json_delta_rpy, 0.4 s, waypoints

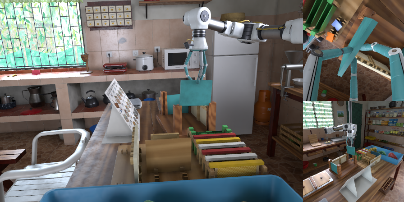R 492 -329 297, 3 0 -100, 28 -96 1, 20, tips 0 -8 200, 18 11 199, -17 11 200. Base. Camera 571 755 496, 13 -96 -26, -99 -12 -4

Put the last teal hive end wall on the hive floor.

{"arm": {"position": {"x": 5.8, "y": 1.0, "z": -7.9}, "rotation": {"roll": -0.6, "pitch": 2.1, "yaw": 0.0}, "grip": 0.11, "thumb": {"thumb_x": 0.0, "thumb_y": 22.2, "thumb_z": -9.1}, "index": {"index_x": -2.0, "index_y": -16.1, "index_z": -2.9}, "middle": {"middle_x": 1.9, "middle_y": -16.3, "middle_z": -3.1}}, "base": {"forward": 0.0, "left": -0.1, "turn_left": 0.0}}
